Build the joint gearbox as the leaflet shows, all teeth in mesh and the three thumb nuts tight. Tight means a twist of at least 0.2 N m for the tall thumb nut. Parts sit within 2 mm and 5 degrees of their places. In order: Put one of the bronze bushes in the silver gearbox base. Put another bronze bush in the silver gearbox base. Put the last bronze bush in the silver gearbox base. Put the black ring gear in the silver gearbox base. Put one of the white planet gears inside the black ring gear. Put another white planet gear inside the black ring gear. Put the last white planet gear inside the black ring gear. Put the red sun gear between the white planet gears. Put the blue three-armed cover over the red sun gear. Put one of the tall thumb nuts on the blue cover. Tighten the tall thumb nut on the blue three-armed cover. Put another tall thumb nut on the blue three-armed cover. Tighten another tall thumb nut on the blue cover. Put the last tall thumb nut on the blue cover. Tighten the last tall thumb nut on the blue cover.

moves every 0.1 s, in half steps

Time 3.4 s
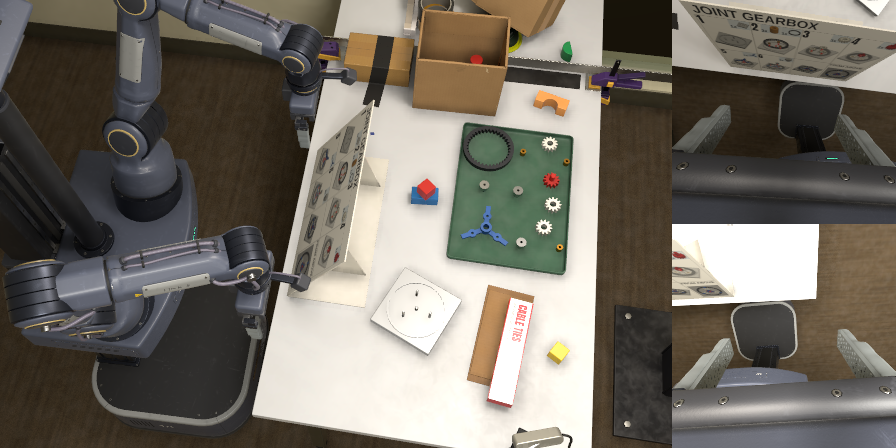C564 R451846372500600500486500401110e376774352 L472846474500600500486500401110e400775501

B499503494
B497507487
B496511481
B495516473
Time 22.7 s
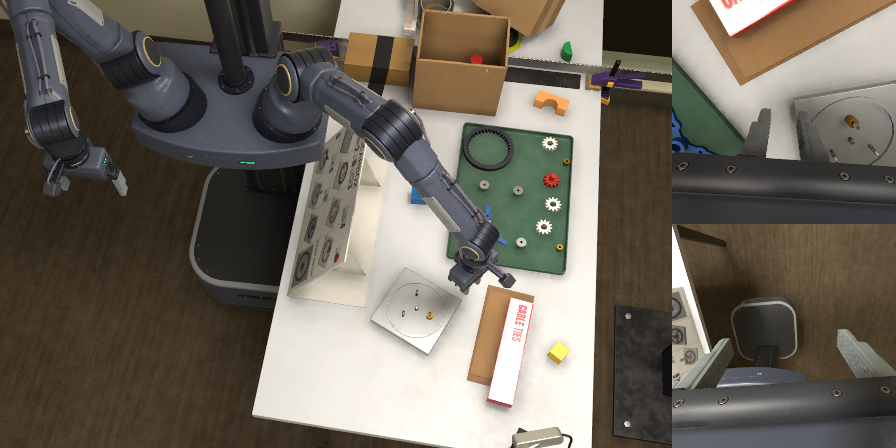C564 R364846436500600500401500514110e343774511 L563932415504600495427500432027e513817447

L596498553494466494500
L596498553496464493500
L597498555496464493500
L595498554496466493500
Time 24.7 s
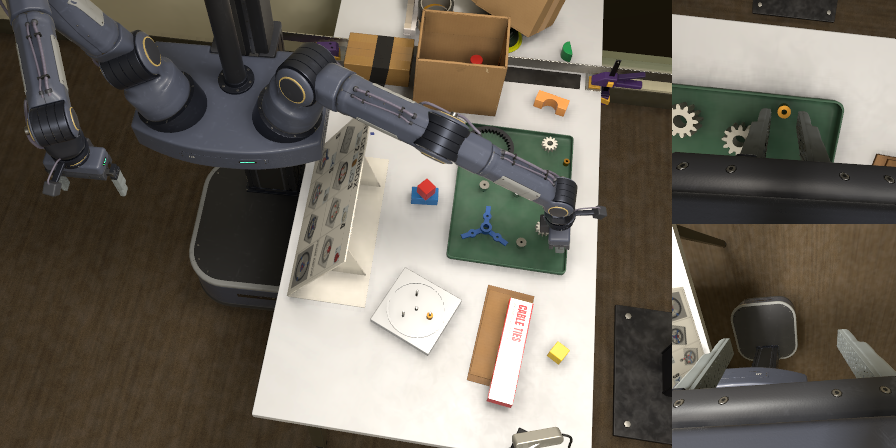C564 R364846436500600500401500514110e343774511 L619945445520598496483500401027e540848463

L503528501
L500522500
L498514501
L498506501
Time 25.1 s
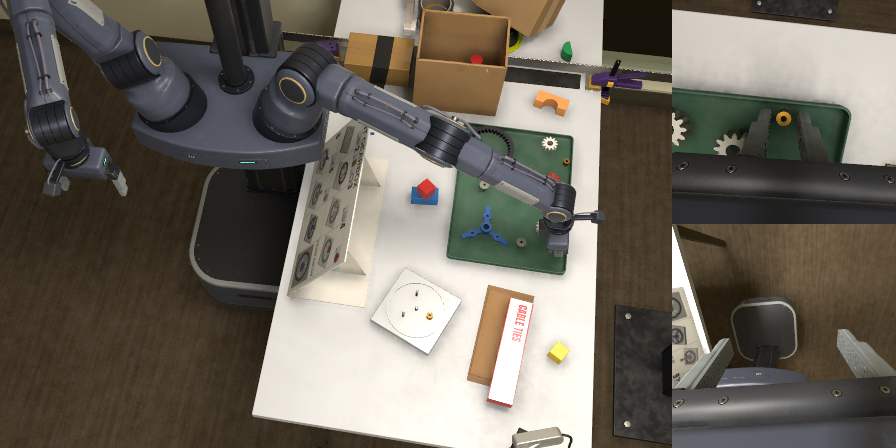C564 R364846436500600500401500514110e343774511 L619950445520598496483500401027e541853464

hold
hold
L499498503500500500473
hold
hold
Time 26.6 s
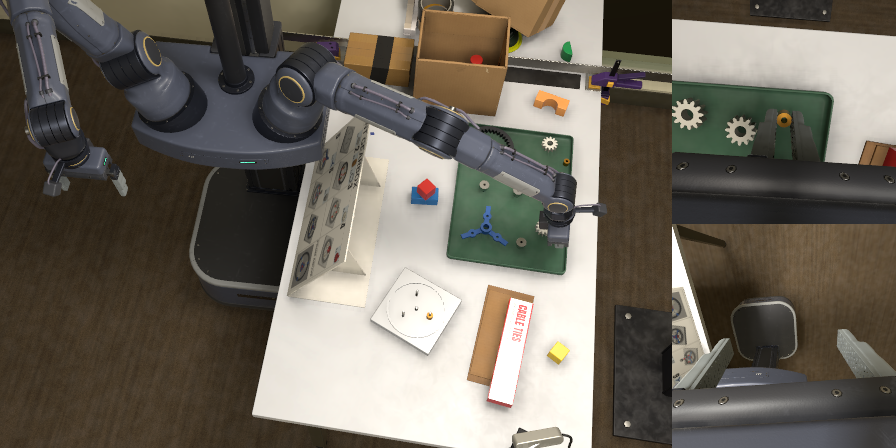C564 R364846436500600500401500514110e343774511 L616936444521598495479500402014e539842462

L429440480500512500500
L412464473500514500500
L402484470501514502500
L399494469501516502500
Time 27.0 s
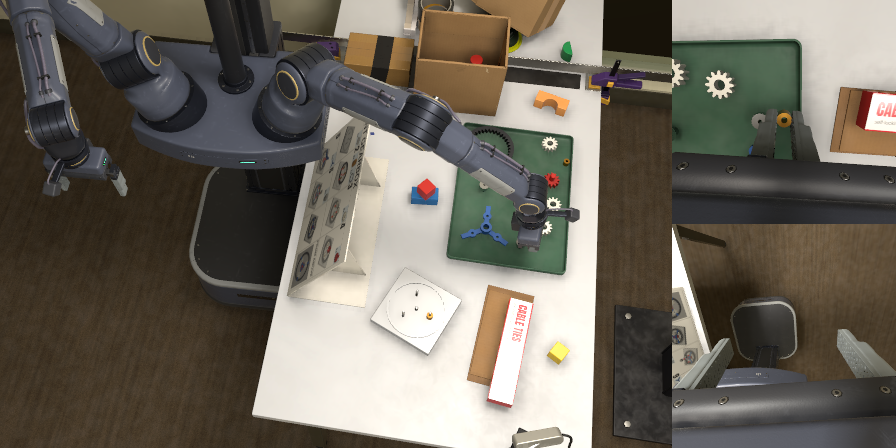C564 R364846436500600500401500514110e343774511 L597930437520598493470500405014e528824456

L402496470500518500500
L399498469500518500500
L401498471500516500500
L399498469500518500500
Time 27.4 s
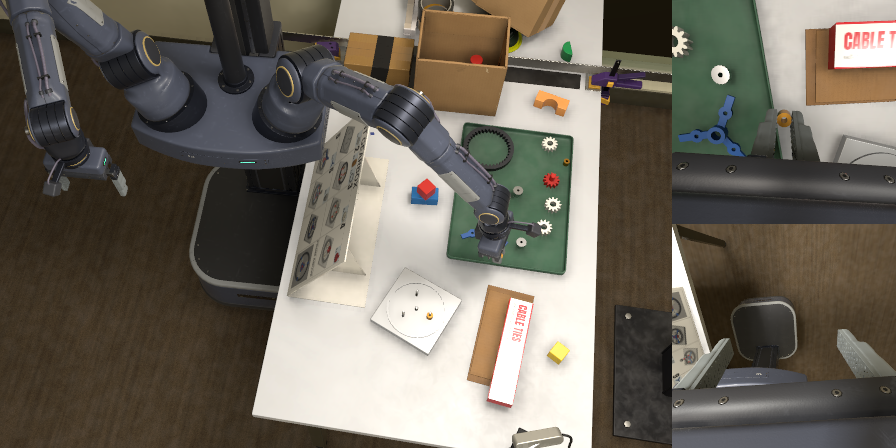C564 R364846436500600500401500514110e343774511 L575930430519598491457500410014e518813453

L402498470501518502500
L402498470501516502500
L401498471500516500500
L401498471500516500500
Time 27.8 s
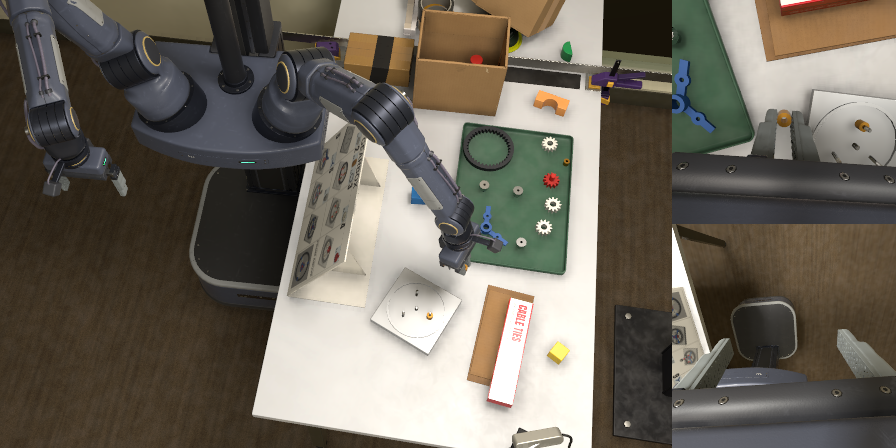C564 R364846436500600500401500514110e343774511 L554930423518598489446500416014e508807451

L399500469500516500500
L404504468500514500500
L412510473500512500500
L432518481500508500500
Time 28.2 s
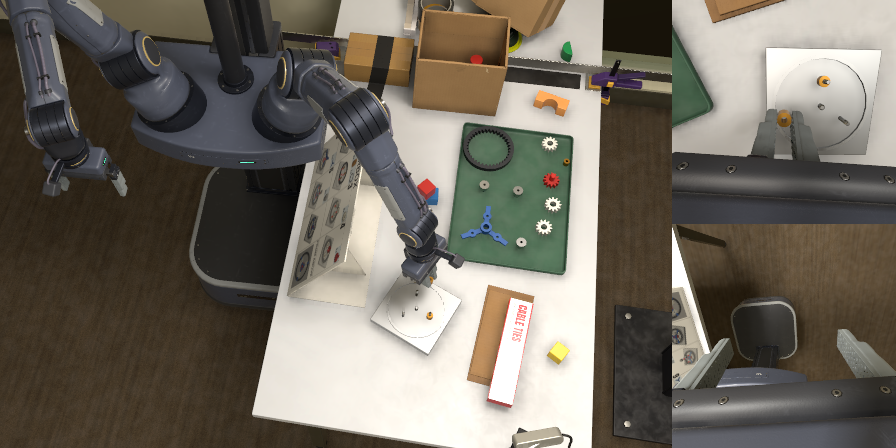C564 R364846436500600500401500514110e343774511 L535932417517598487438500422014e497804447

L449526486498506501500
L471526493
L487522499500502500500
L496512501
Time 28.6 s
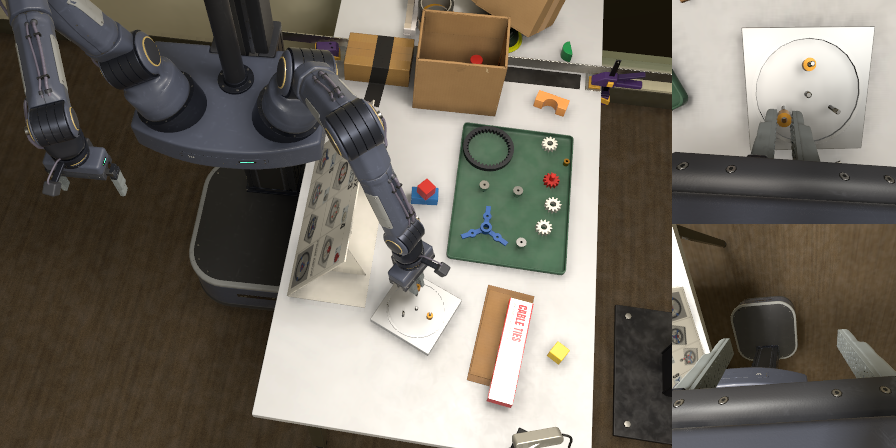C564 R364846436500600500401500514110e343774511 L529937415516598487436500423014e495808443

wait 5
L501498502
hold
hold
hold
L499500503
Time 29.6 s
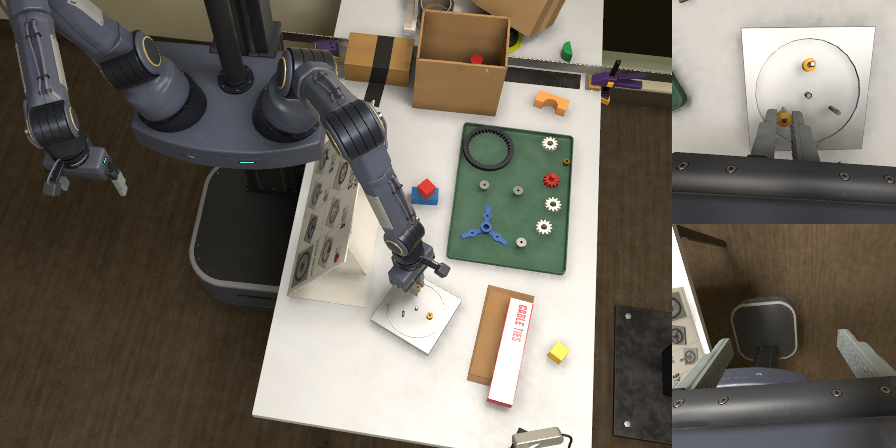C564 R364846436500600500401500514110e343774511 L530937415516598487436500423014e496808443

L499504503
L501506502499500503500
L501506502
L501504502500500500500
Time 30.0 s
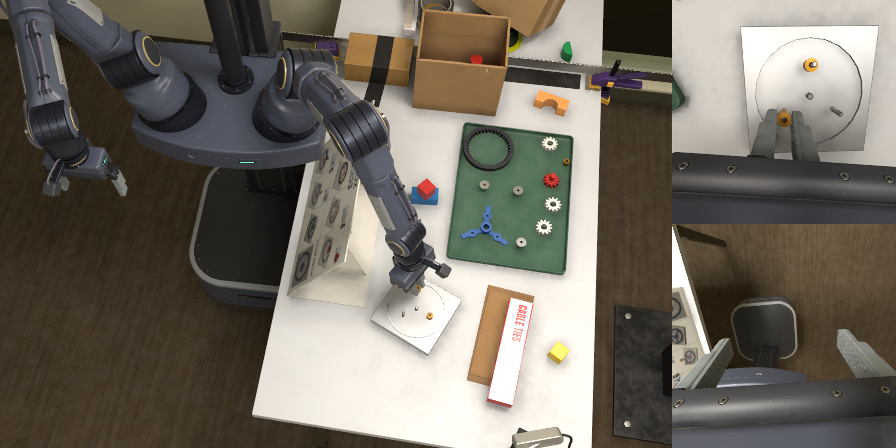C564 R364846436500600500401500514110e343774511 L530939415515598487436499423014e497809443

L498502501
L498504501
L498508501
L499510503500508500500
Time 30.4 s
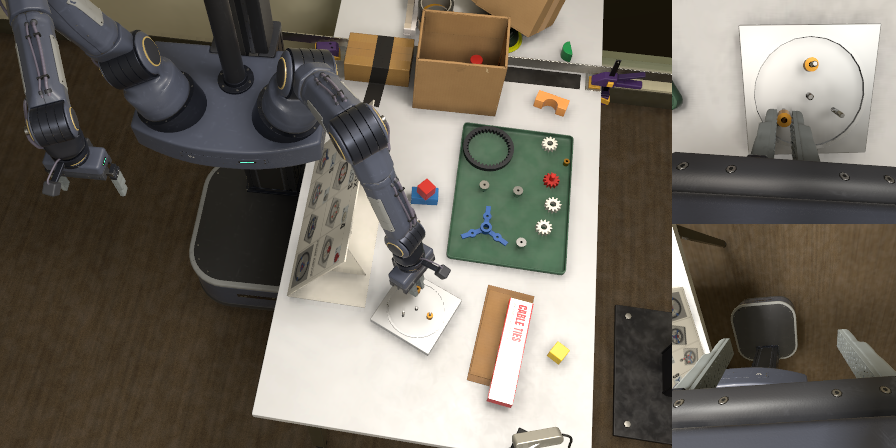C564 R364846436500600500401500514110e343774511 L530940415516598487436500423014e497810442

L499510503500520500500
L501506502500530500500
L499502503500532500500
L498502501500532500500
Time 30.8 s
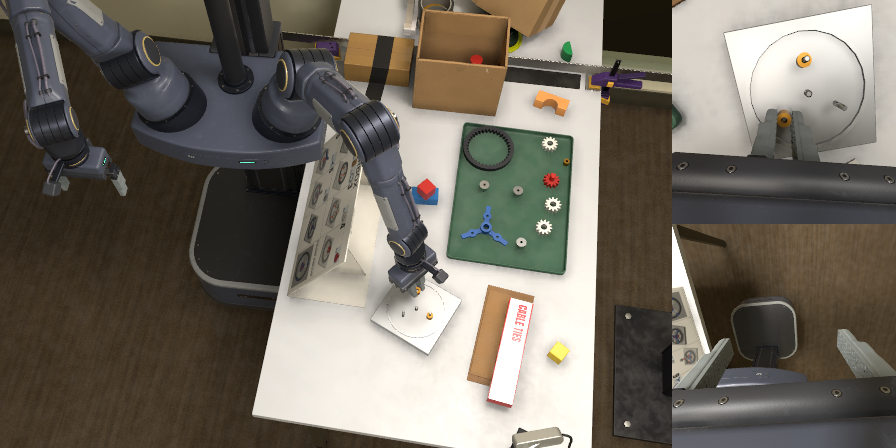C564 R364846436500600500401500514110e343774511 L530942415513598484423500436014e503811445

L498500501500534500500
L500498500500536500500
L503498501498534501500
L502498503498534501500
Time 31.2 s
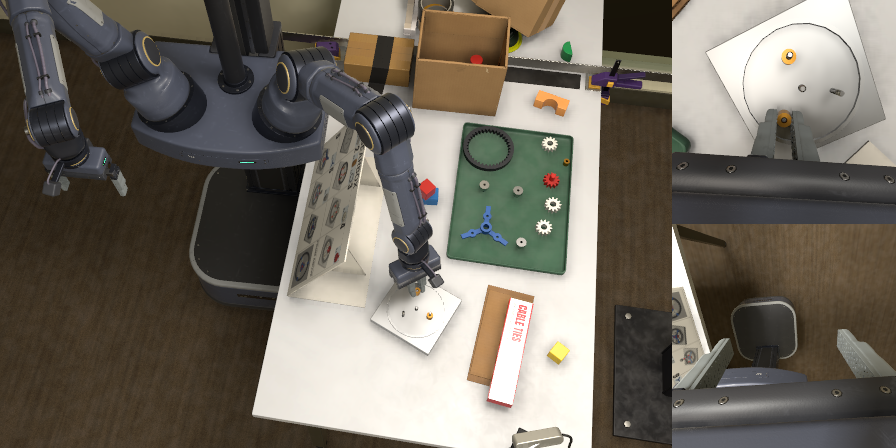C564 R364846436500600500401500514110e343774511 L530942415508598481409500459014e510811449

L501498504499534498500
L501498504499536498500
L499498503500534500500
L498498501500526500500
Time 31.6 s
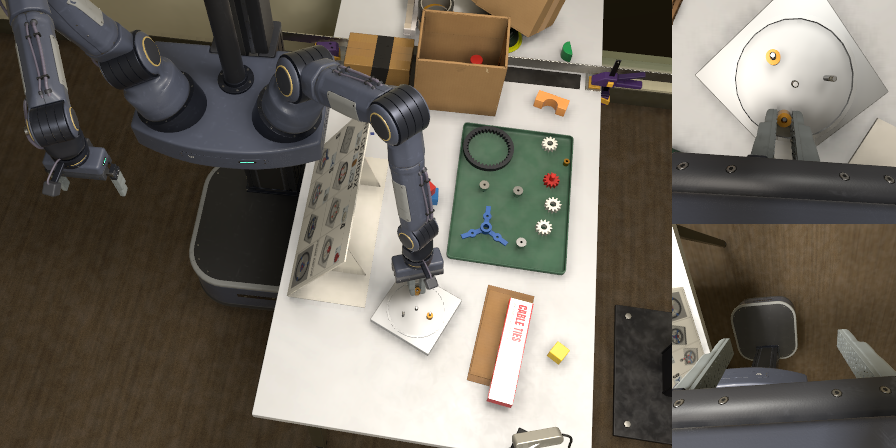C564 R364846436500600500401500514110e343774511 L530942415503598479401499484014e517812454

L498500501
L498502501
L499502503
L501504502500500500500
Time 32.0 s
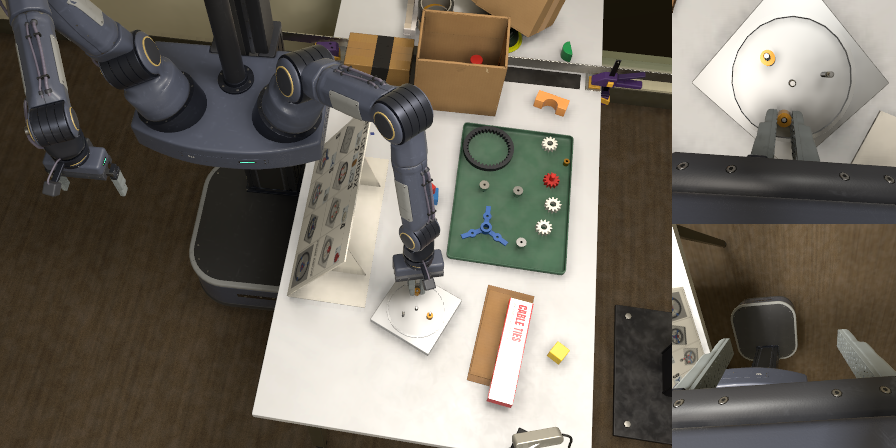C564 R364846436500600500401500514110e343774511 L530943415502598479401500489014e518812454

L501506502
L499508503
L499510503
L499510503
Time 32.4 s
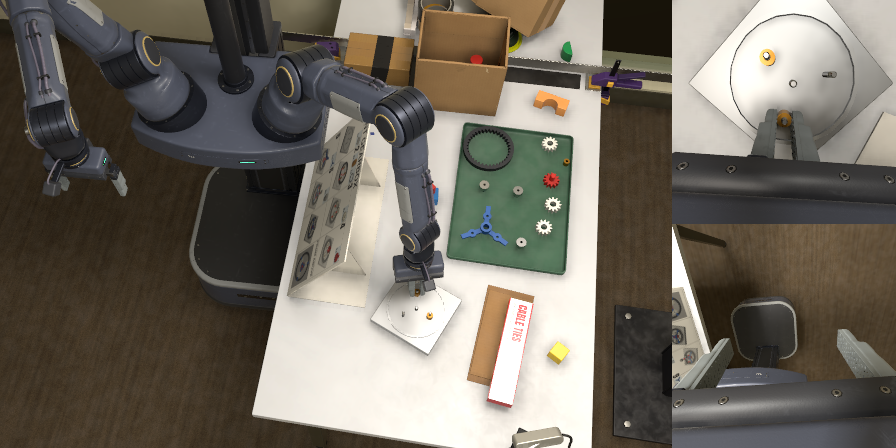C564 R364846436500600500401500514110e343774511 L530945415502598479401499489014e519814453

L499508503
L499506503500500500510
hold
hold
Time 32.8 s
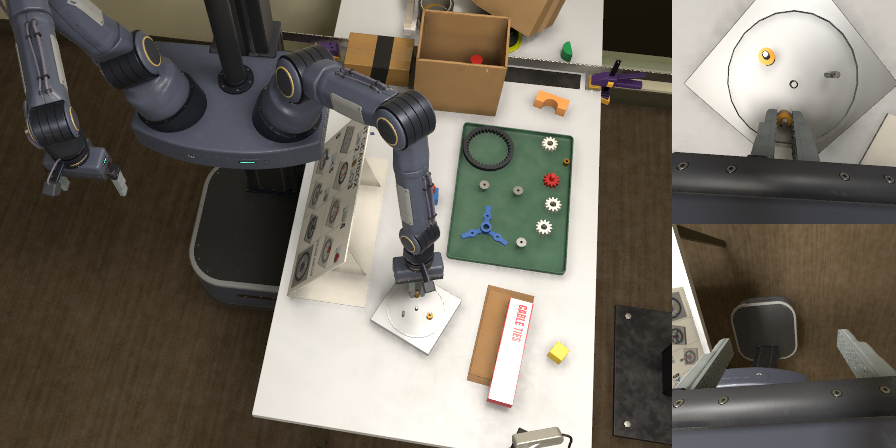C564 R364846436500600500401500514110e343774511 L530946415502598479401499489014e519815453

hold
hold
hold
hold
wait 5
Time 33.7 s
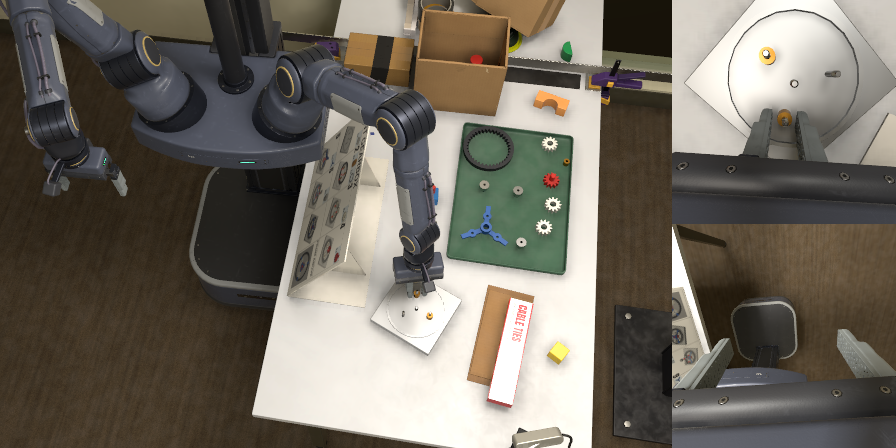C564 R364846436500600500401500514110e343774511 L530946415502598479401499489024e519815453

L498482501
L501462502500500500503
L512440511500496500500
L524432525500490500500e482446531
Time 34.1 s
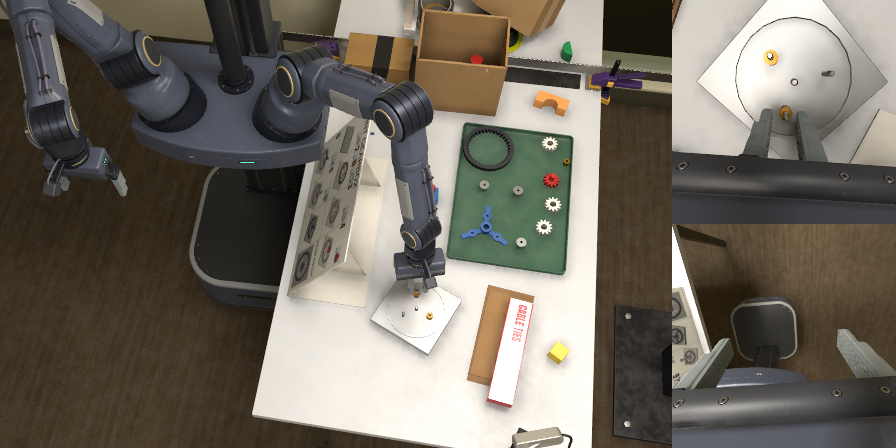C564 R364846436500600500401500514110e343774511 L531939416502598479401499488027e518809456

L547444545500484500500e499456542
L568466561500480500500e524474549
L577486571500478500500
L582496575500476500500
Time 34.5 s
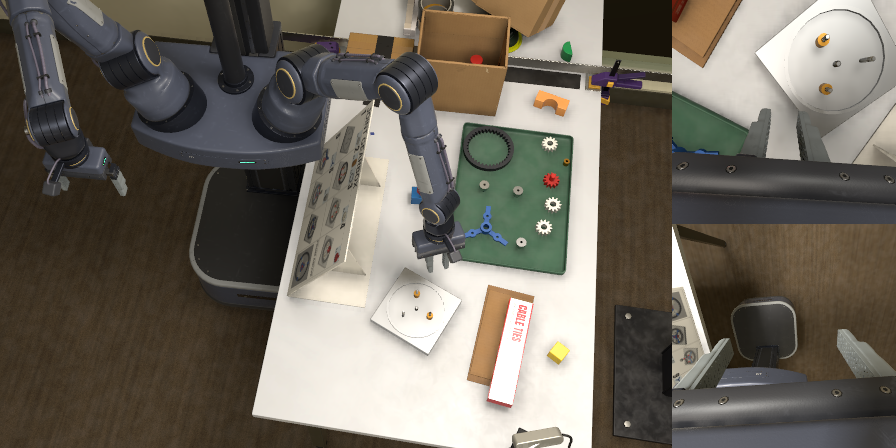C564 R364845436500600500401500514110e343774511 L544931428505598480403499474027e521803466

L581498573500474500500
L580498572500472500500
L578498573499470498500
L579498574499468498500
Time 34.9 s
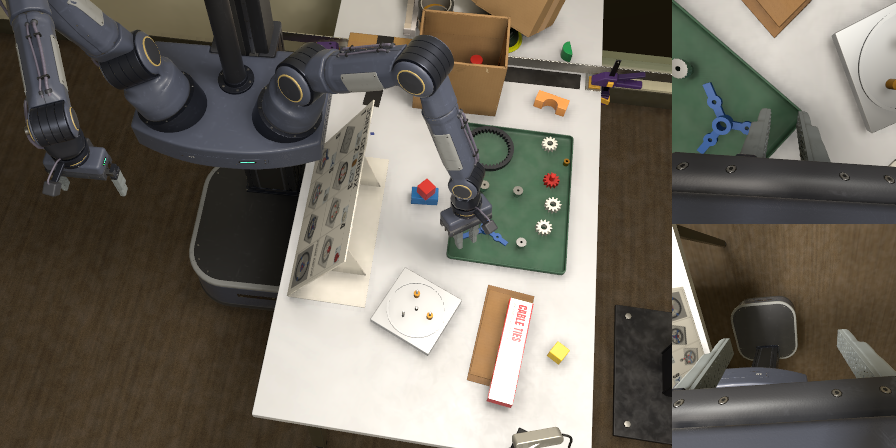C564 R364846436500600500401500514110e343774511 L562931443509598481411499455027e529804476

L578498573500468500500
L578498573500468500500
L578498573502468499500
L579498574502466499500
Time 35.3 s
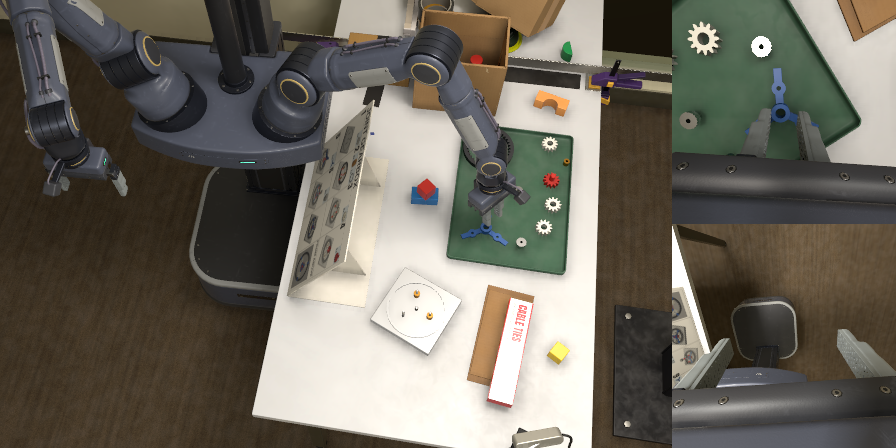C564 R364846436500600500401500514110e343774511 L579931459513598484424500435027e534806483

L580498576500466500500
L579498577500466500500
L576498574499468498500
L579498574499468498500
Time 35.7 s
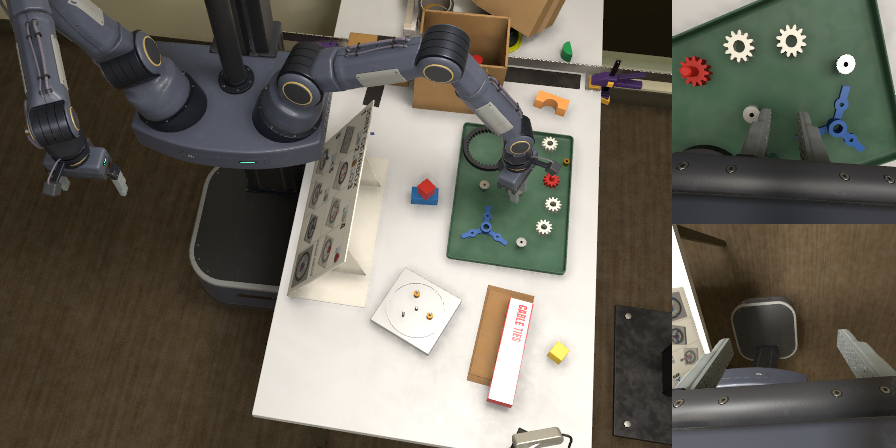C564 R364846436500600500401500514110e343774511 L596931475517598488443500418027e540811488

L578498573500470500500
L576498574500472500500
L578498576502472499500
L578498573501474497500
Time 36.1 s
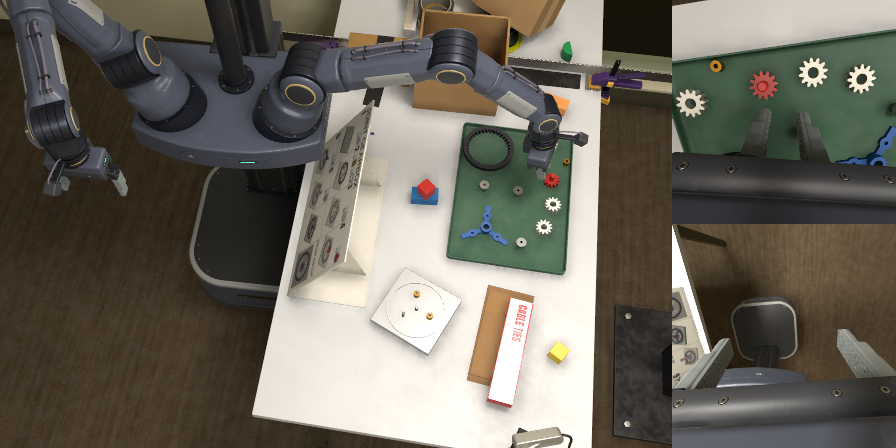C564 R364846436500600500401500514110e343774511 L614931490519598492462500407027e545820492

L575506572499478498500
L570516568500480500500
L551530550500484500500
L534538533499488498500
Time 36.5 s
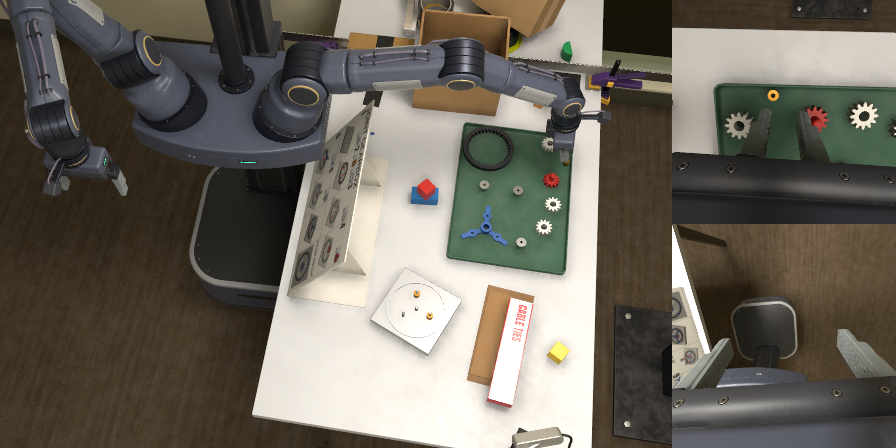C564 R365845436500600500401500514110e343774511 L628935504519598495477500403027e551835498

L517534518
L506524508501498497500
L501512502
L500502500
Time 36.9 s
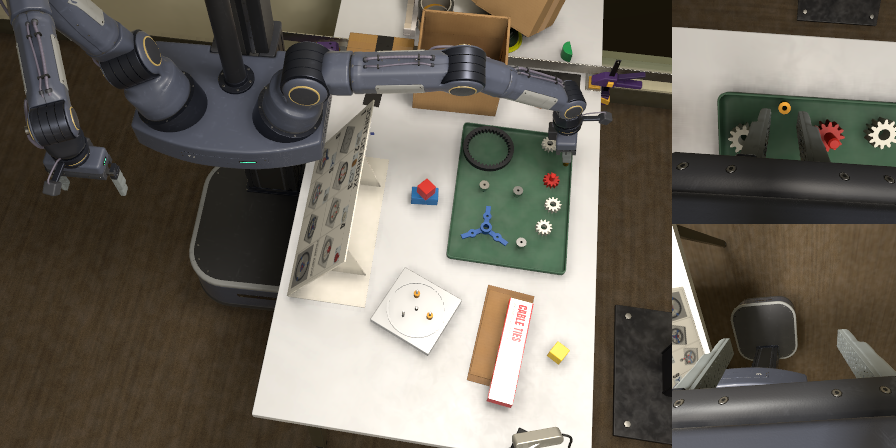C564 R364846436500600500401500514110e343774511 L631941506521598496480500402027e553842500

L498498501500500500500
hold
L498500501
L498512501
L498524501
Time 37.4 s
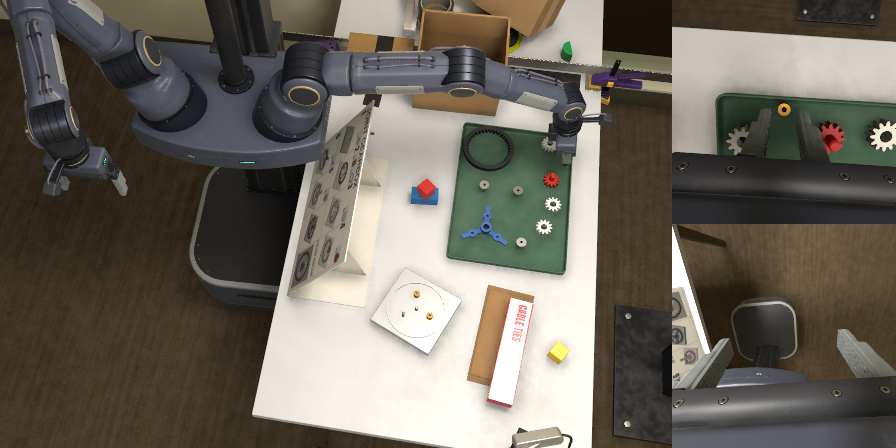C564 R364846436500600500401500514110e343774511 L631943506520598496480500402027e553843500

L498532501
L500530500500500500500
L498524501
L499514503
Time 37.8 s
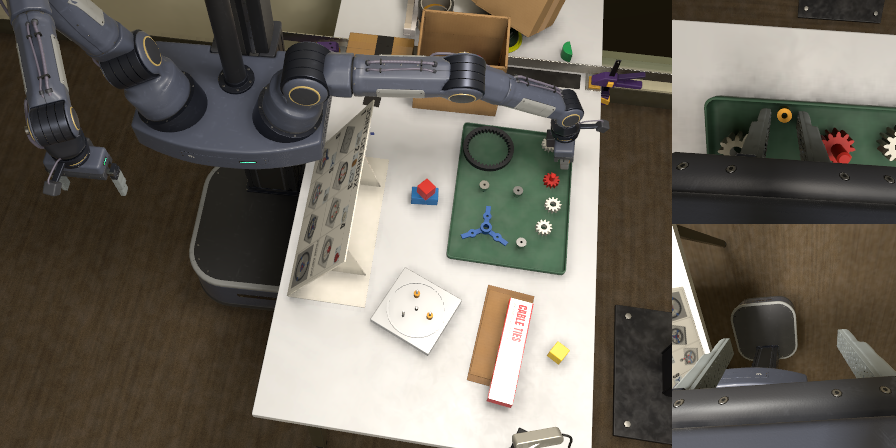C564 R364846436500600500401500514110e343774511 L631949506520598496480500402027e554849501

L498506501
hold
hold
L498498501500500500473
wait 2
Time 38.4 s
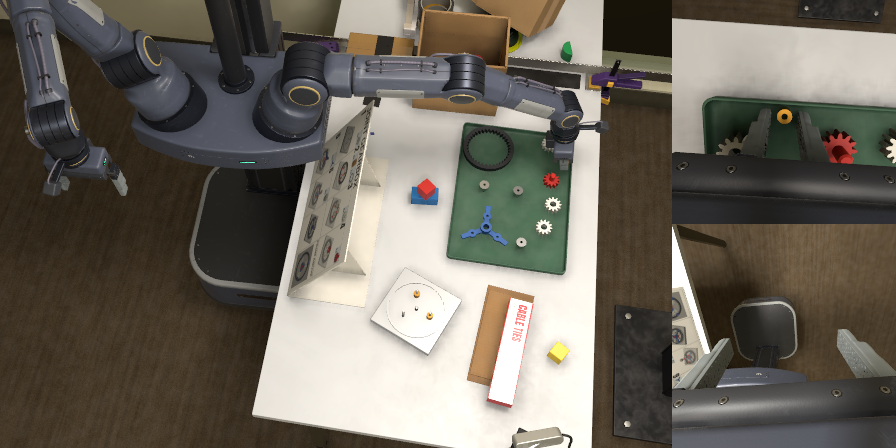C564 R364846436500600500401500514110e343774511 L631950506520598496480500402027e554850501

hold
hold
hold
hold
hold
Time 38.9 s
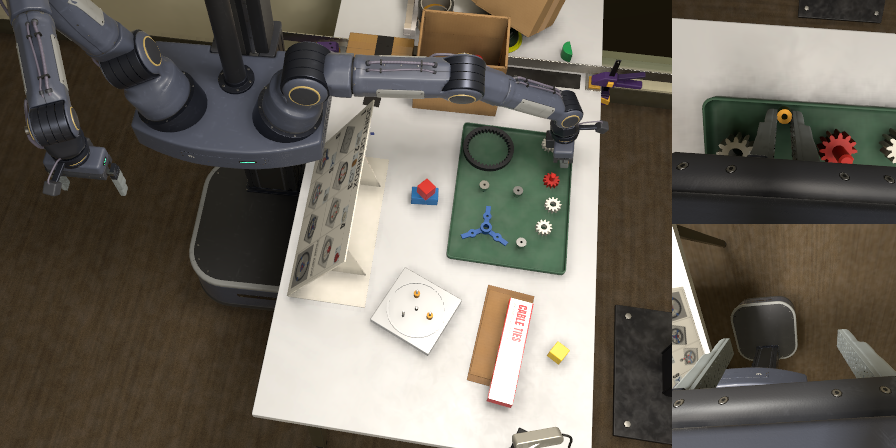C564 R364846436500600500401500514110e343774511 L631950506520598496480500402014e554850501

L498480501
L498460501
L495432496500502500500
L485416488500504500500
